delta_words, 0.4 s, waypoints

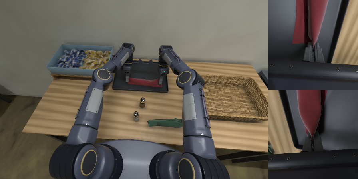R 189 685 540, -5 91 -42, 7 42 90, 4. L -51 684 563, -5 91 -42, -7 -42 -90, 4. Base. Head 5 55. Camera 710, 0 82 57, 100 0 0

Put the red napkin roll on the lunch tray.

R up 1 away 1 tipaway 1 open 19 L right 1 up 1 away 2 tipaway 1 open 18 B500500500 E500500
